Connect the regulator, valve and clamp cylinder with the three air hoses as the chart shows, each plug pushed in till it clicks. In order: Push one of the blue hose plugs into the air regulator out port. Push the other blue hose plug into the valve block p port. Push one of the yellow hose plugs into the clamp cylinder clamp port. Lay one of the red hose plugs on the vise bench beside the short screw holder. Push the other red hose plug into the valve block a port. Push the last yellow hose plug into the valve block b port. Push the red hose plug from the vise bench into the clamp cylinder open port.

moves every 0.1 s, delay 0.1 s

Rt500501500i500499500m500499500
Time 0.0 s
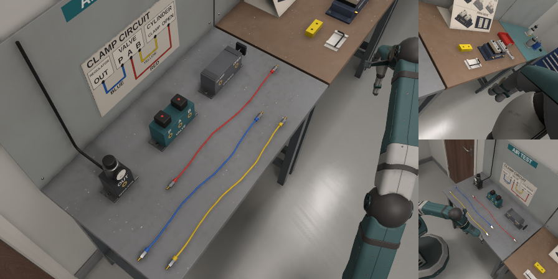C558 R625725450501600500520500598096t515488623i521606624m504606625e606715345

R498503496t500512501i500488501m500488500
R496509489t500511501i500487501
R493518482t500515501i500486501m500488500
R492529479500501501500t500512500i500488500m500488500
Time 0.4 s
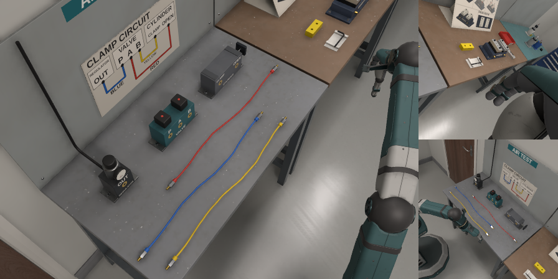C558 R623729446500600500520500598079t515500624i521592625m504595625e604710336

R492537479500502502500t500513500i500488500m500488500
R493540480t500513500i500490500m500488500
R492539480501501501500t500512500i500489500m500488500
R492539480501501501500t500510500i500488500m500488500
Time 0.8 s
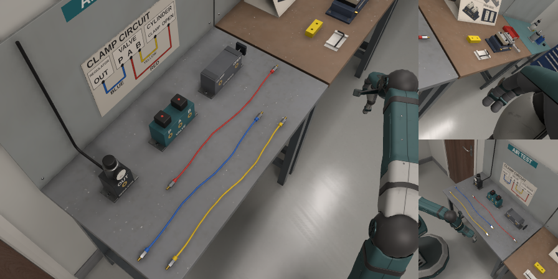C558 R620743439499600500522500598053t515513624i521580626m504582625e601705325

R493534480500501501500t500509500i500489500m500488500
R494527482499501501500t500508500i500494500m500495500
R494518486500501501500t500503500i500497500m500495500
R495510489t500503500
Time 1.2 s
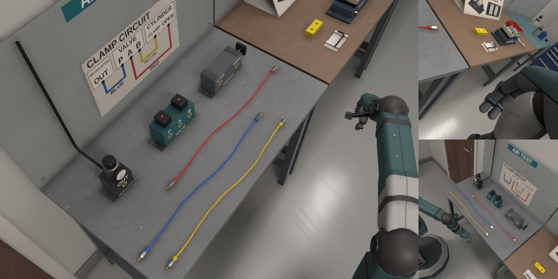C558 R617756431497600501524500597031t515524625i521569626m504571625e599702315

R497505493t500502499i500496499m500497499
R499502497t501509498i500493498m500496499
Rt500501500i500500499m500499500
Ri500502501m500501501
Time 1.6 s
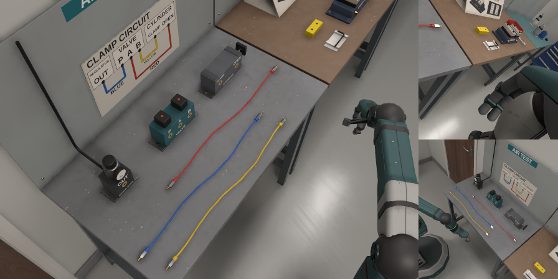C558 R616758428497600502524499597022t516529623i521564624m504567625e598701312

Ri500504501
Rm500501500 B502500504
B507500513
B514500527
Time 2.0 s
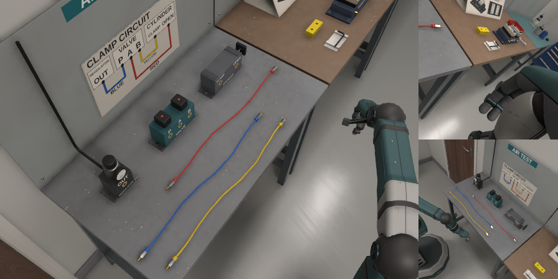C558 R615758429496600501523499597026t515526624i521567625m504568625e598701312

R498500500 B521501540
B527501553
R499500500 B532502562
R499500500 B537502570
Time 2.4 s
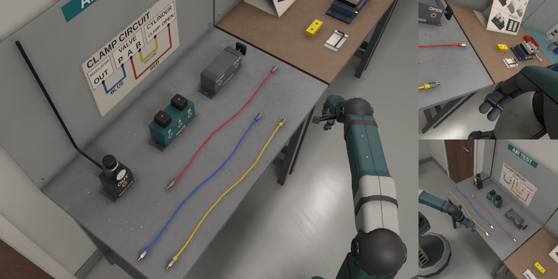C558 R584758433496600501508500600027t515526624i521568625m504568625e585701315

B540503575
B541503578
R500499500500500500500 B542503580
B541503577
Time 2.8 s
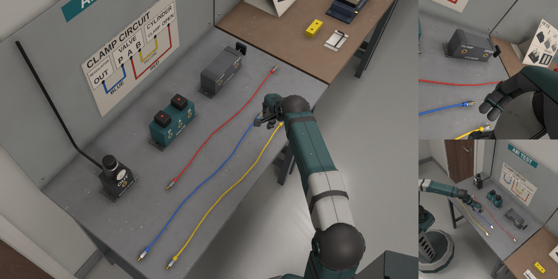C558 R543758433496600500489500599027t515526624i521568625m504568625e569701317

R499500500 B539503573
B535502565
B530502556
R501500500 B524501546
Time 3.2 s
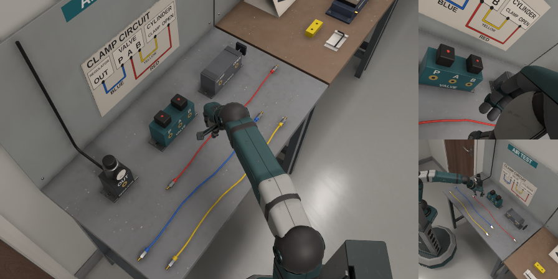C558 R497758422496600499467500594027t515526624i521568625m504568625e546701315

B518501534
B511501520
B504501510
R501500501 B500501511
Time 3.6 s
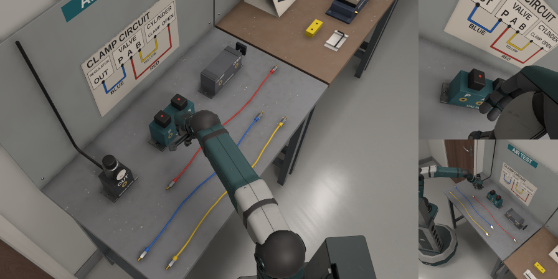C558 R484758417497600499461500592027t515526624i521568625m504568625e540701313

B499501524
R499500499 B500501540
B500501553
B500501564
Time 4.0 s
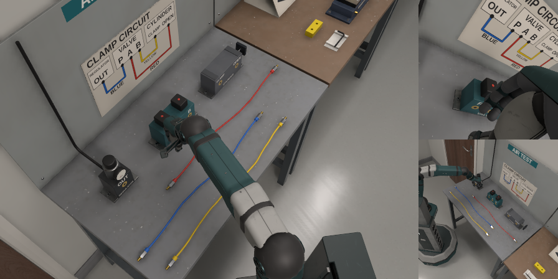C558 R473758409496600499452500588027t515526624i521568625m504568625e539701311

R500500500 B500501572
B500501576
B500501576
B500501574
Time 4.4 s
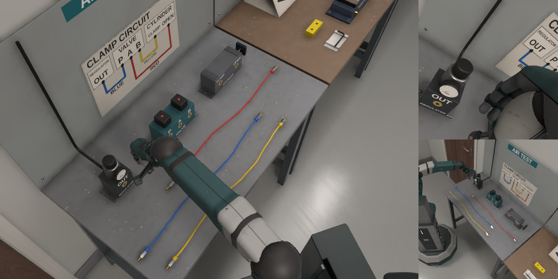C558 R454758390497600498436500577027t515526624i521568625m504568625e537701307

B499501568
B499501560
B499501548
B500501534
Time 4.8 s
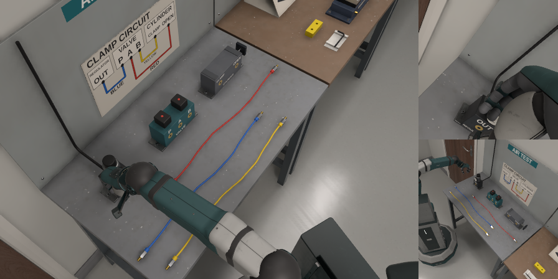C558 R440758369497600497423500564027t515526624i521568625m504568625e537701302

R500500500 B500501518
hold
R500500501
hold
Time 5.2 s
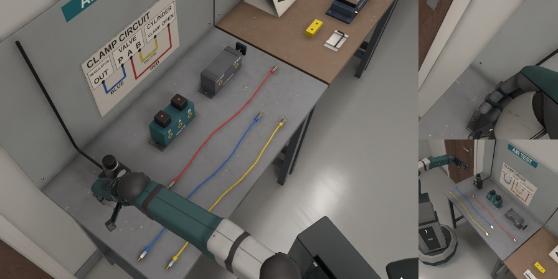C558 R436758363497600497420500560027t515526624i521568625m504568625e536701301

hold
hold
R506506495 B500500500
R512514490
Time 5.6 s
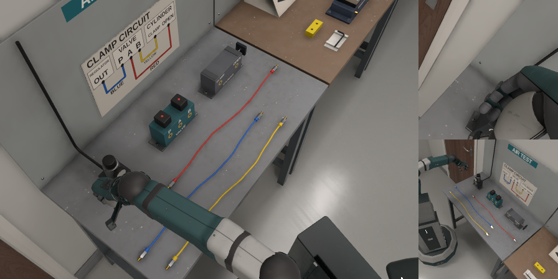C558 R437758363497600497420500560027t515526624i521568625m504568625e536701301

R517525487499501501500
R518534486
R517540487499502500500
R516541487499502501500
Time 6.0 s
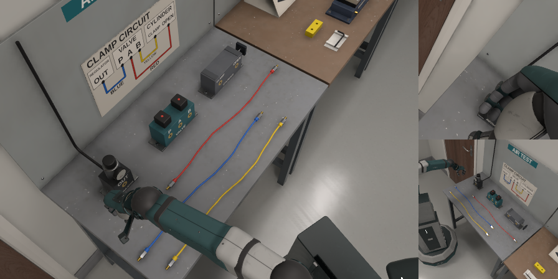C558 R443769358496600497421499561027t515526624i521568625m504568625e542700297

R517542487498502501500
R517540487
R516533488499501500500
R514525489499501500500
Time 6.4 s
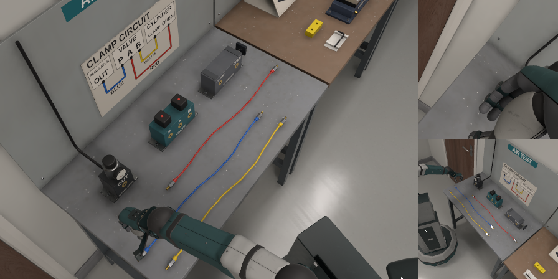C558 R450786352495600495422500563027t515526624i521568625m504568625e545700295

R511515491
R508508493
R505503496
hold
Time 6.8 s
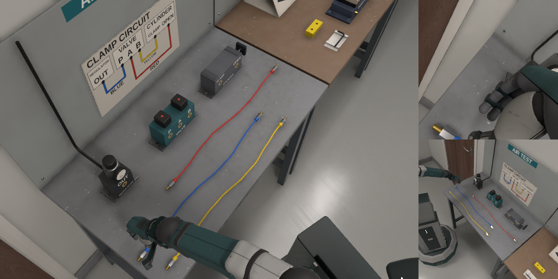C558 R454792349495600494423500563027t515526624i521568625m504568625e547700293

hold
hold
R499507497
R499515494500499500500
R498524491500498500500
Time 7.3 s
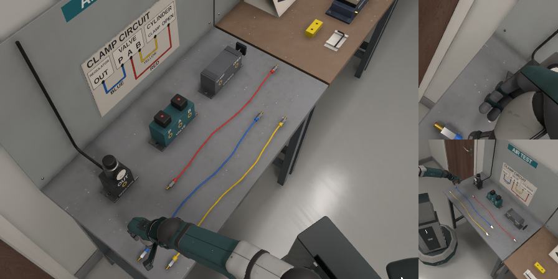C558 R455794348495600494422500563027t515526624i521568625m504568625e547700294

R498529490500498500500
R498527492
R499521496500499500500
R499513498
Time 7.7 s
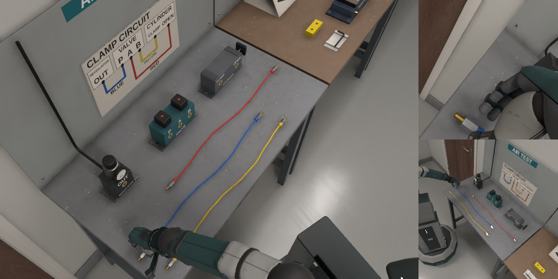C558 R454804345495600493421500561027t515526624i521568625m504568625e543700296

R499509499
hold
hold
hold
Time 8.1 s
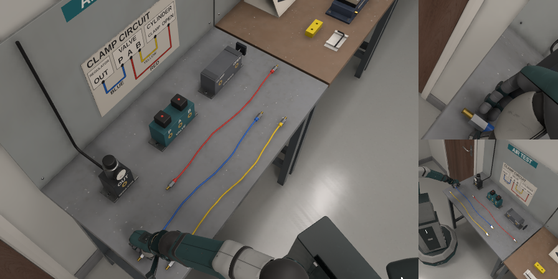C558 R454808345495600494421500561026t515526624i521568625m504567625e540701298

Rt500505500i500496500m500496501
hold
Rt500505500i500496500
R501502499t500505500i500495500m500494500
Rt500504500m500494499
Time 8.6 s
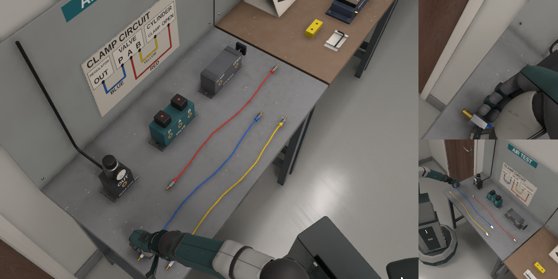C558 R453807345495600494421499561018t515531624i521563625m504565626e540701297

Rt500504500i500495500m500494499
Rt500499500i500500499m500494500
Rm500495500
Rt500505499i500496499m500499500
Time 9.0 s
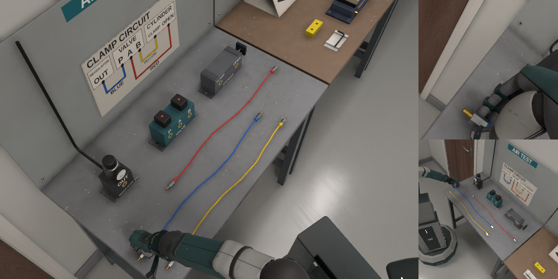C558 R454807345495600494421499561014t515531625i521562625m504560626e540701297

Rt501515496i500491498m500498498
Rt502522492i499486496m500496497
Rt502522492i499486495m500494497
Ri499485495
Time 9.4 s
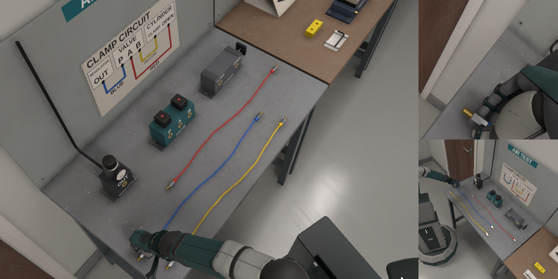C558 R454808345495600494421500561011t515535624i521561625m504560625e540701297

hold
Rt502520493
hold
hold
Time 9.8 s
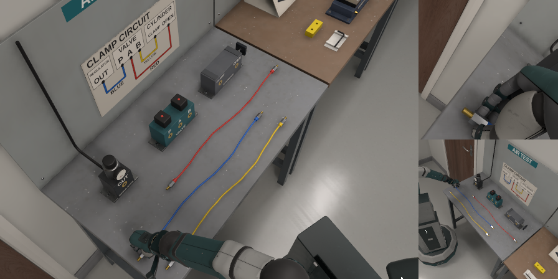C558 R454808345495600494421500561010t515535624i522560626m504560625e540701297

R500490500499501500500
R500479502497504500500
R500474507494509499500
R499477511491513498500
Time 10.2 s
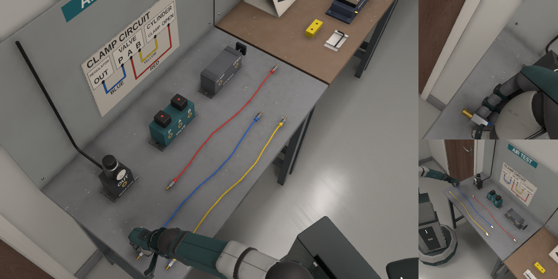C558 R454801346495599490425503566011t515535624i522560626m504560625e543700296

R499482513489515498500
R499486514489516498500
R500489516490516498500
R499492517491516498500
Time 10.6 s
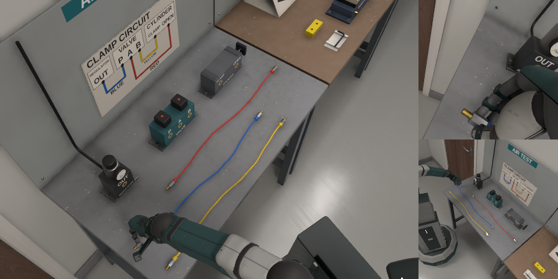C558 R453795350494597477439514578011t515535624i522560626m504560625e542700297

R499495518491516498500
R500496519491517498500t504520492i498485494
R500497519491517498500
R500498519492517498500
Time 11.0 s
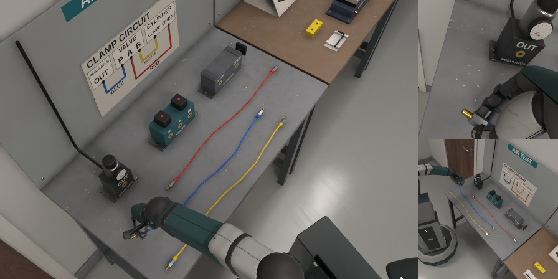C558 R452793357489593465462529588010t515535624i521560625m504560625e537701302

R500499519492517498500
R500500520492517498500
R500500520492517498500
R500500520493517497500
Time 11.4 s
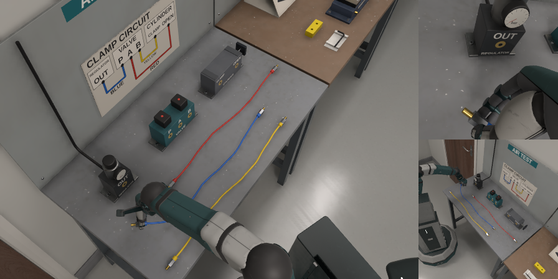C558 R452792364483589458482539590010t515534624i520560625m504560625e533703306

R500501520493517497500
R500502520493517497500
R500502520493517497500
R500502520493518497500
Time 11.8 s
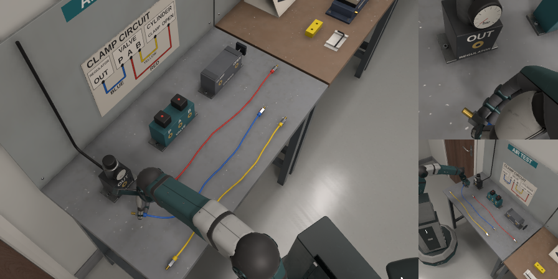C558 R451792372475585454506549587010t515534624i520560625m504560625e528705312

R499503519493517497500
R499504520494517496500
R500506520494517496500
R500507519494517496500
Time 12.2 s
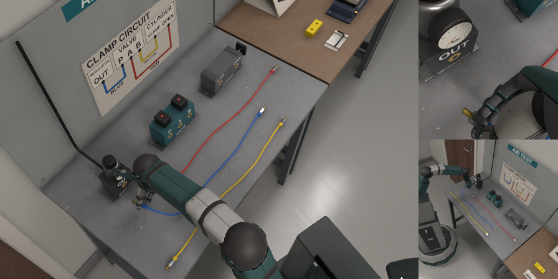C558 R451794380467582453530556577010t515534624i520560625m504560625e523709319

R499507516495515496500
R499507513496512497500
R500506509498508498500
R500505506499505499500
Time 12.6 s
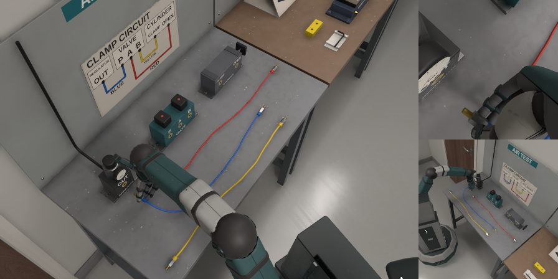C558 R450797387462580454547560565010t515534624i520560625m504560625e517714327

R500502503499503499500t503519493i500484494m501495498
hold
hold
hold
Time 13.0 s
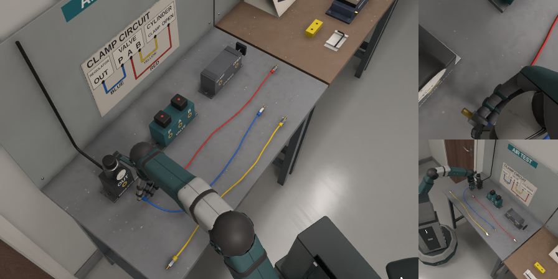C558 R450798387461580454550560563010t515534624i521560625m505560625e517715328

R495500503
R490500507501501501500
R486500510501502501500
R485499511501502501500
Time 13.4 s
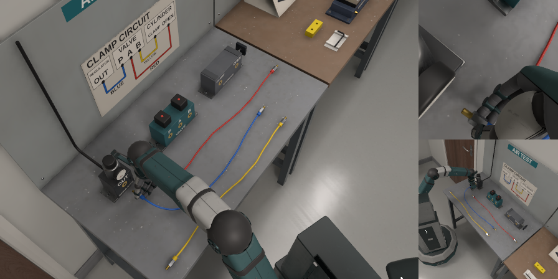C558 R447797390460580456550560563010t515534624i521560625m505560625e515717329

R487500510501502501500
R489500508501502501500
R492500506501501501500
R494500504
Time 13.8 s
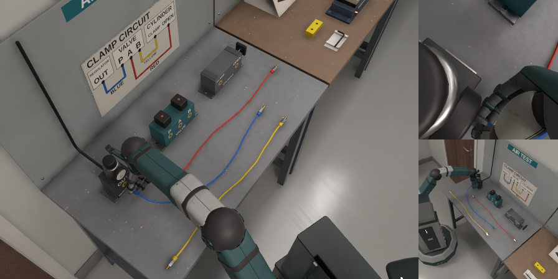C558 R442797393458580457551560562010t515534624i521560625m505560625e512719332

R495500504
R496499503
hold
R499500500
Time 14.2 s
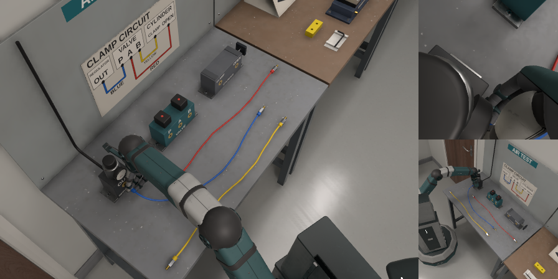C558 R440797395458580457550560562010t515534624i521560625m505560625e511721333

R499500500
hold
Rt504523491i499481491m500493497
R497500501501501501500t506532485i498475488m500490496
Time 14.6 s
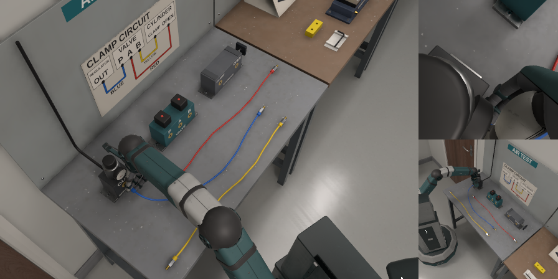C558 R440797395458580457551560562010t515534624i522560625m505560625e510721333

R495500502502502503500t506534484i498474487m500489495
R493499502
R492498502t507534484i497474487
R491498503
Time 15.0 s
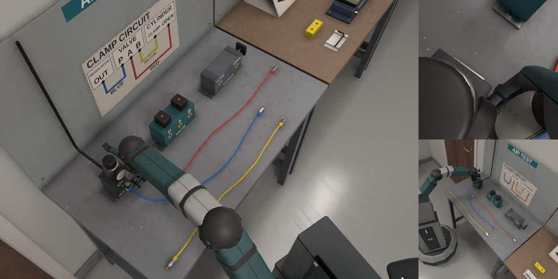C558 R439797395456580460551560562010t514535624i521560625m504560625e510721333

R490498504501499501500
R489498504t506535482i499476489
R489498504
R491498501
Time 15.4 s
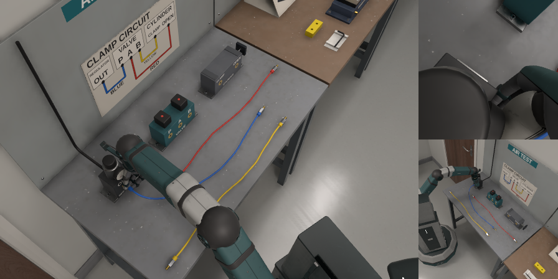C558 R437797396456580459550560563009t513536624i519561625m504560625e509723334

R491498501
hold
R492498500
hold
hold
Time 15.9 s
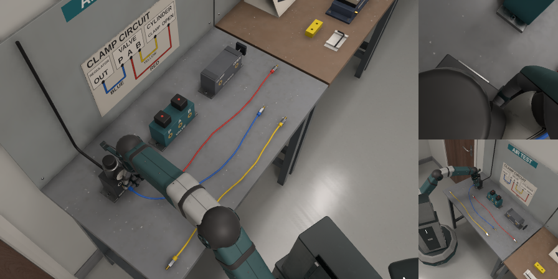C558 R437797396454580461550560563009t511537623i516562625m503562625e509722333

R495499501t507530486i504475490
R498500500t507526489i504478492m501489496
R500500499t506523490i504480493m501490496
R502501499t505521492i504482494m501491497
R503501499499500499500t504519493i501482494m501492497
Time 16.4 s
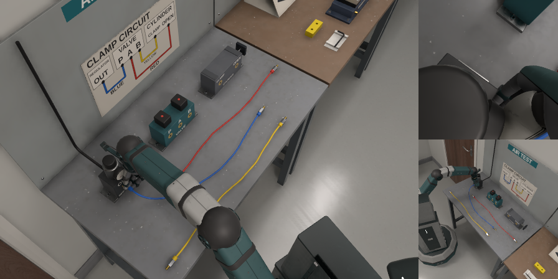C558 R437797396455580460550559563010t513537623i520563626m504562625e510721333

R503501498t503518493i500483494
Rt502517493i499485494m500493497
Ri499485495
Rt501517494i499486495m500494497
Rt501517494
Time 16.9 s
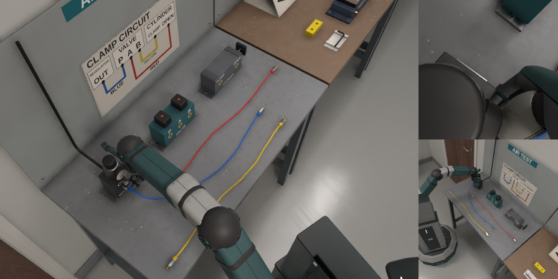C558 R438797396455580460550560563010t515536624i521561626m504561625e510721333

R500499500500500500500
hold
R501500499
R501500499
R500500500
hold
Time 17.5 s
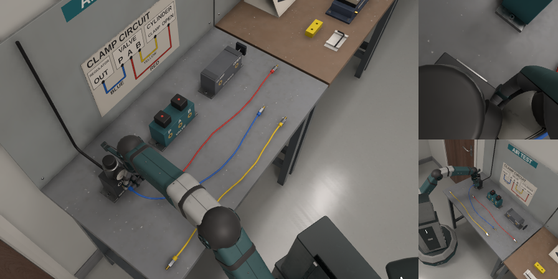C558 R438797396455580460550559563011t514535624i520561626m504561625e510721333

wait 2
Rt502516494i500487496m501495498
Rt501508497i500494498m500498499
Rt500499500i500501500m500501500
Rt500498500i500503500m500502500
Rt500496500i500504500m500504500
Rt500492500i500506500m500507500
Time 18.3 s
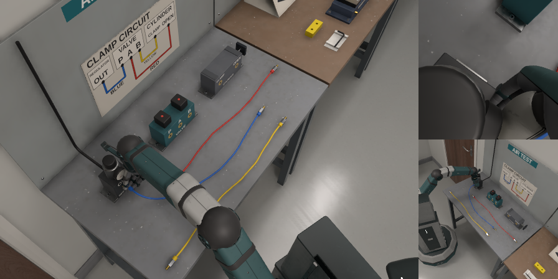C558 R438797396455580460550560563016t514533624i520564626m504563625e510722333

Rt501492500i500504500m500506500
Rt501495500m500503500
Ri501500499
R504494501
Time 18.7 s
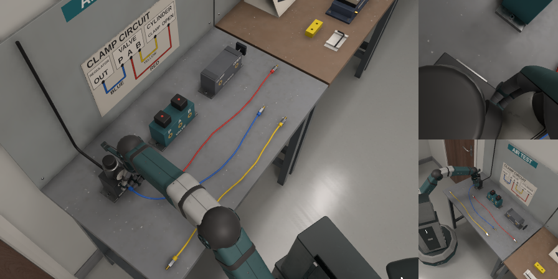C558 R438797396455580460550560563027t515526624i520568626m504568625e510722333

R511485504500501500500i501500500
R518476504501499501500
R522471502503493502500
R524474499505488502500
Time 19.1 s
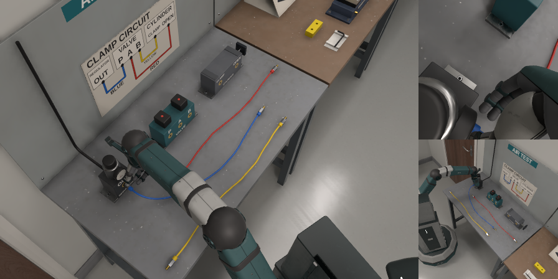C558 R443790397455580461549559564027t515526624i521568625m504568625e513719332

R523482497506485502500
R521489496507484502500
R520492497508483502500
R520493497508483501500
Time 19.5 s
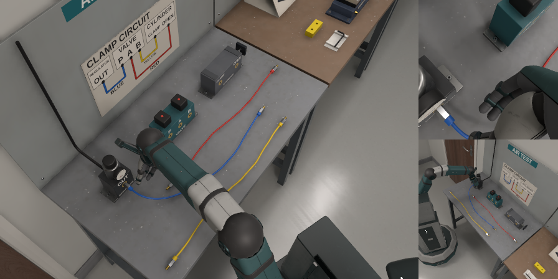C558 R452783396461583459532553578027t515526624i521568626m504568625e521712326

R520494497508484500500
R520494496508485500500
R521494496508484500500
R520495496508486499500
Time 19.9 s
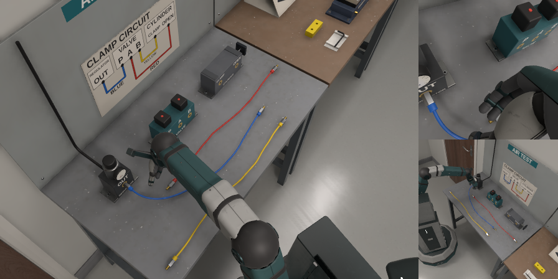C558 R461781395470587461512544589027t515526624i521568626m504568625e528707320

R518496497507489499500
R515498497505492499500
R512499498503494499500
R507499499502497499500
